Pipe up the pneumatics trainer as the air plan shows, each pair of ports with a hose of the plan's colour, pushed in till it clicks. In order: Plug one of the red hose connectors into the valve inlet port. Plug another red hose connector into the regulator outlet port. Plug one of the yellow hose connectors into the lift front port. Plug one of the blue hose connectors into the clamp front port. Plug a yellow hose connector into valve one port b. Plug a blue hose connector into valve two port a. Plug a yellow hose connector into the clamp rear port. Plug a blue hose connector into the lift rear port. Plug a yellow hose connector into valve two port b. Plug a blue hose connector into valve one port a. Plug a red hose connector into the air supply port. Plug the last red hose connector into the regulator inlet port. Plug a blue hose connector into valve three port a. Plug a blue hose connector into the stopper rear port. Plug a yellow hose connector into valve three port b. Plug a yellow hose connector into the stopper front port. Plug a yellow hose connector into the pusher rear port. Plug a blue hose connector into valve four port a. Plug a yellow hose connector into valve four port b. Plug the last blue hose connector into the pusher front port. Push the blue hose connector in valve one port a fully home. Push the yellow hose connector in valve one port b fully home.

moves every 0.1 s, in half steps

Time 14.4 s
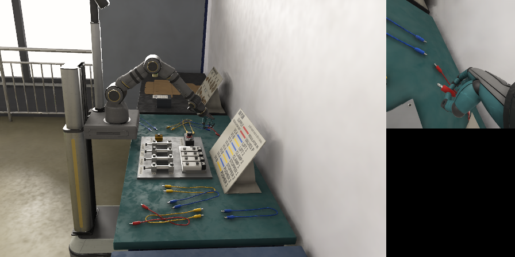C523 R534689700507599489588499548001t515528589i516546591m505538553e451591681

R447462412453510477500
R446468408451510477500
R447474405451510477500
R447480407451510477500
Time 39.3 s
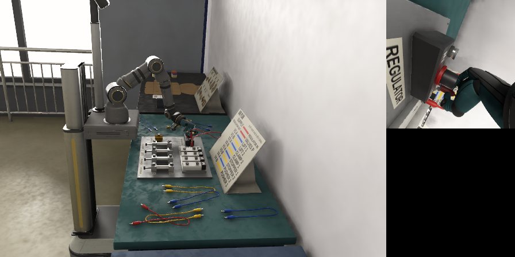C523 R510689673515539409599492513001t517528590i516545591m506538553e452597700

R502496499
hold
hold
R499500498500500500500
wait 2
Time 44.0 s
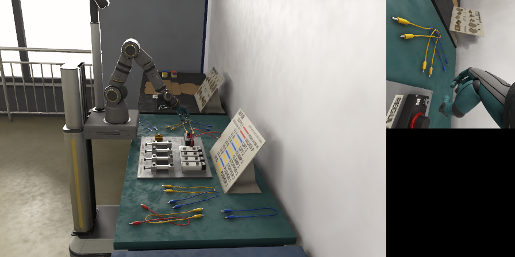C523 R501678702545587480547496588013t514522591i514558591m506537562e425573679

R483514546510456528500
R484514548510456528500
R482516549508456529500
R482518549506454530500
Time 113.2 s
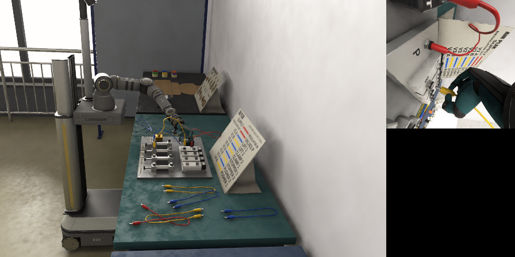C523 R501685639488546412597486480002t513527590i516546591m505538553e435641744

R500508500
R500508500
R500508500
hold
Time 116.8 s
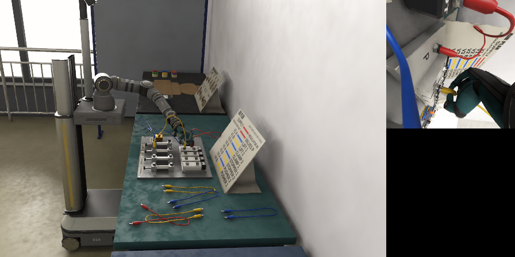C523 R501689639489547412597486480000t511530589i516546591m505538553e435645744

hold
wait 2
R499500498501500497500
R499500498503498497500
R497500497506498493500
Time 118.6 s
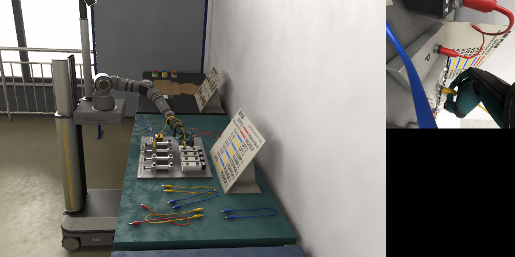C523 R501690639491550414597483480000t511530589i516546591m505538553e435643743

hold
R499502498
R499498498
R499494498
R499492498
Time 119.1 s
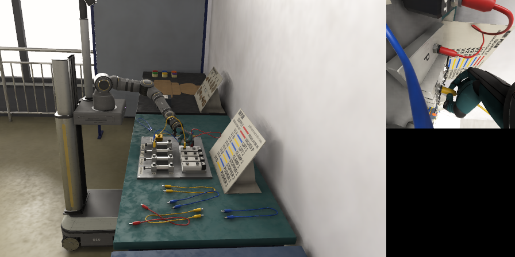C523 R501690639491550414597483480000t512529589i516546591m505538553e435643743

hold
Rt506515492i503485490m500500499
hold
Rt505517490i503484488
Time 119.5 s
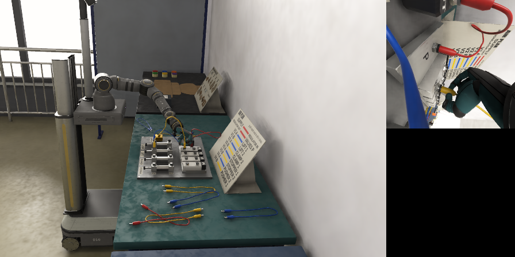C523 R501689639491550414597483480001t513529590i516546591m505538552e436642743

Rt505519489i504482487
Rm500500501
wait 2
R500498500
hold
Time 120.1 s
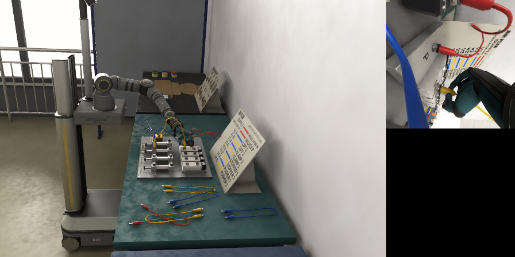C523 R501689639491550414597483480000t513529590i516546591m505538553e435642743

hold
hold
Rt503512494i502488493
Rt500502499i500498499
Rt500499500i500501500
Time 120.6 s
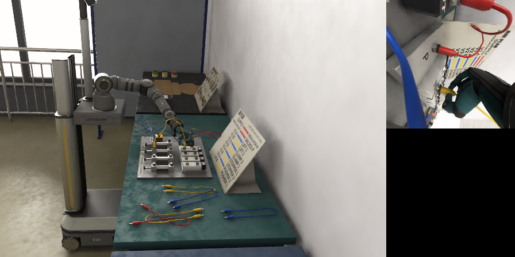C523 R501689639491550414597483481002t513527590i516546592m505538553e435642743

Rt500499500
Rt501499499i500502499
Rt500498499i500502499
Rt500493500i499509500m500499503
Rt500491501i498510500m500500505
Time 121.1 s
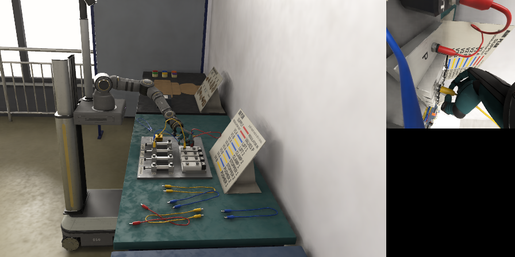C523 R501689639491550414597483480007t513524590i516550591m505538553e436642743

Rt501496501i499507501m500500505
Rt501501500m500500505
Rm500499504
Rm500499504
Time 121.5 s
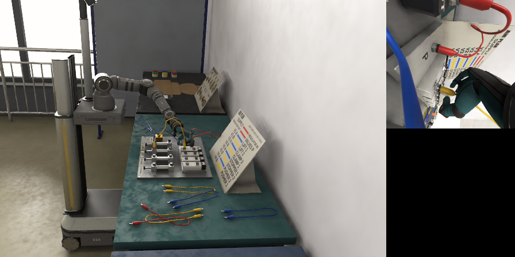C523 R501689639491550414597483480014t514520590i515558592m505537559e436642743

hold
hold
R502480519
R503456538
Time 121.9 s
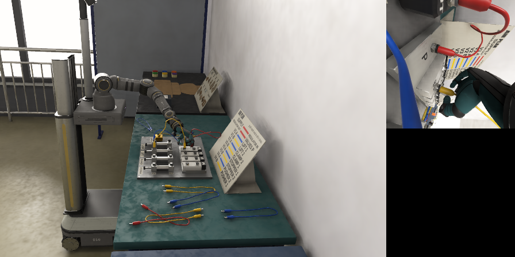C523 R501688640491550414597483480013t514522590i515557592m505536562e435642743

R507424551506502499500
R504404550513504499500
R505406542527506497500
R501418534539508494500
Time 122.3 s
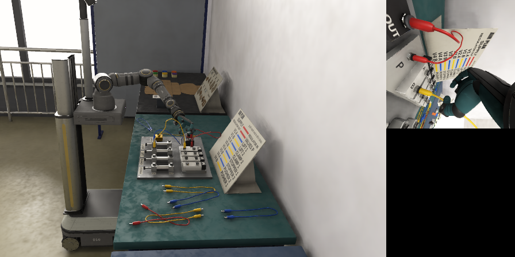C523 R502675648490557418596484477013t514522590i515557592m505536562e434628748

R501434534547510493500
R504446540551510493500
R505456552553510493500
R505466563554508490500
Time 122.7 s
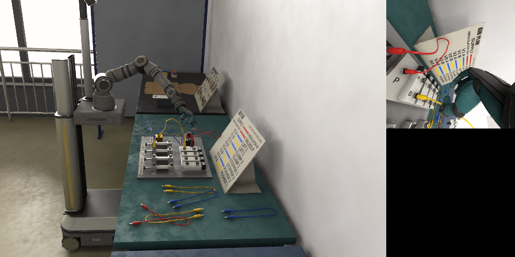C523 R502668655489576436594487468013t514522590i515557592m505536562e430607742

R505476572554510488500
R503486579554510488500
R505496587554508488500
R504504592553508486500
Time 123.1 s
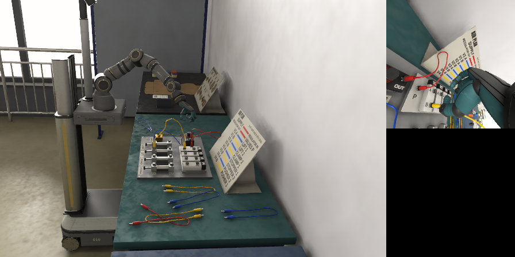C523 R503666668492592461592491461013t514522590i515557592m505536562e424596738

R503512594553508486500
R504520596552508484500
R505530598552508484500
R504538596553508482500
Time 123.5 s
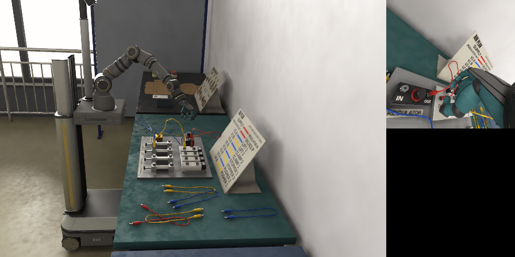C523 R503670683499599487589495455013t514522590i515557592m505536562e420590735

R503546594552506480500
R502552591552506480500
R501560584550506479500
R501564578548506480500
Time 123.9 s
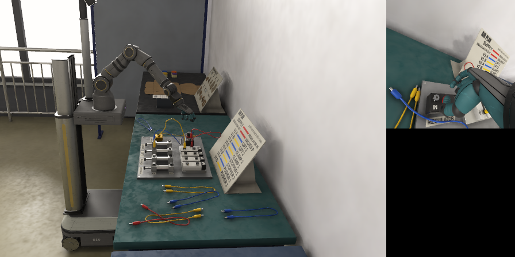C523 R504679698509599514587499451013t514522590i515557592m505536562e417587727

R500568565543506479500
R499562553542506480500
R499558544539506479500
R501556534538506477500e466598312
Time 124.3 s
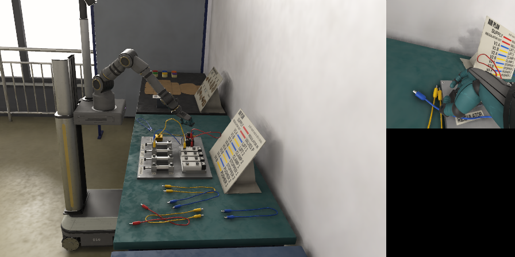C523 R503690708519592534586501449013t514522590i515557592m505536562e415591706

R505556526537504475500e463622327
R506554515532504478500e466628358
R506548508523504482500
R503534503514504487500
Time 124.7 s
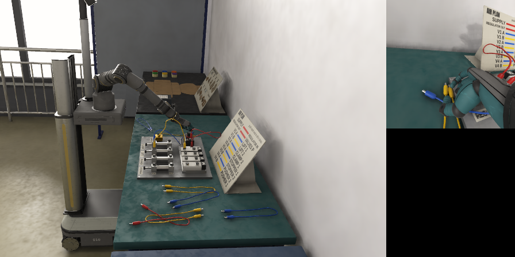C523 R504698711529584547585501447013t514522590i515557592m505536562e411608683

hold
hold
hold
R500502500
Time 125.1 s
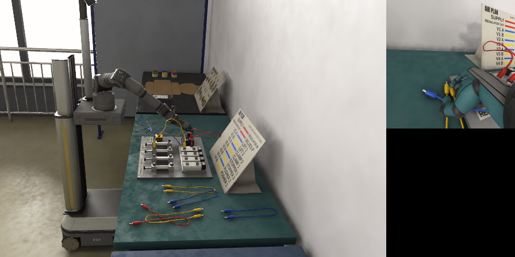C523 R504699711531582548584500446013t514522590i515557592m505536562e409613679

hold
R505504507497500503500
R515516524490500507500
R526526541483500512500
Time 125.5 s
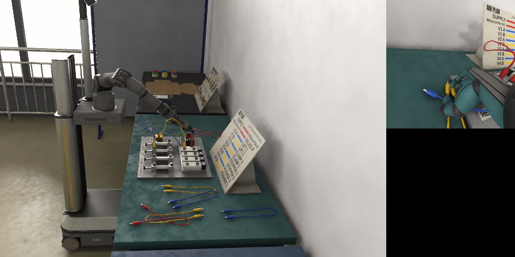C523 R505701713530583546584500446013t514522590i515557592m505536562e411613681

R529534548481500512500
R527536543483500512500
R520536531
R512536519
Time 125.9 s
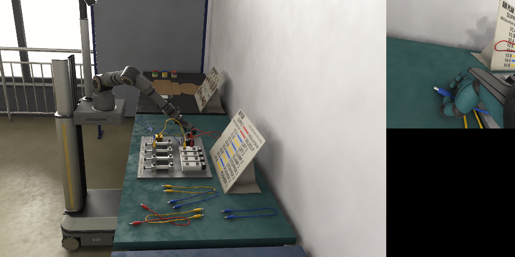C523 R509706718525588540584500446013t514522590i515557592m505536562e420612691

R506526508
hold
hold
hold
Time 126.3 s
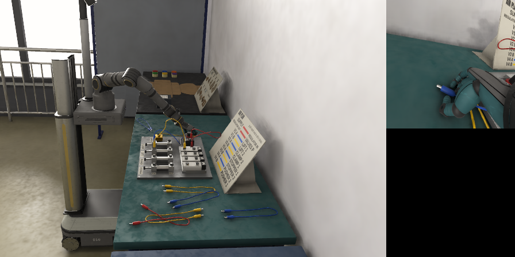C523 R510709719525589539584500446013t514522590i515557592m505536562e422614692

Ri500499500
Rt501504500i500495500
hold
Ri500495500
Rt500503500i500495500
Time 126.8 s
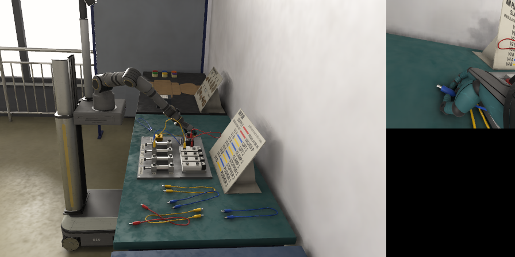C523 R510709719525589539584500446007t515525590i515553591m505536562e422614692

Ri501495500
Rt500502500i501495500
Rt500502500i501495500
Rt500503499i500496498
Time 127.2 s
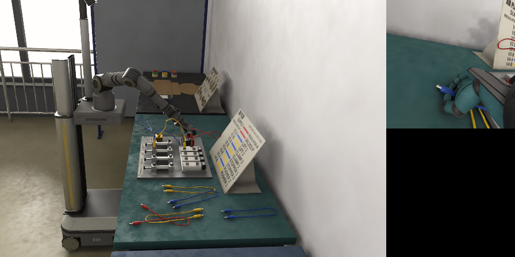C523 R510709719525589539584500446003t515527590i516548592m505536562e422614692

Rt501511495i502489493m500500498
Rt502517490i503484488m500500497
R500502500t502519489i504483488
Rt502516492i503486491m500500497
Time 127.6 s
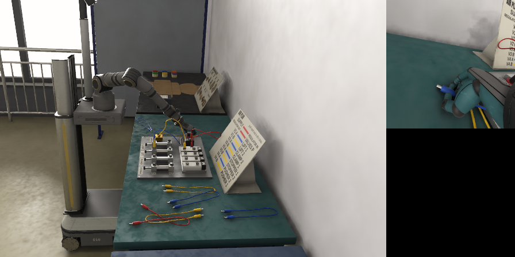C523 R510709719524589539584500446000t515528589i516546591m505536560e422615692

Rt501513494i502487493
Rt502515492i503486491m500500497
Rt502517490i503484489
Rt502518489i503483488m500500497
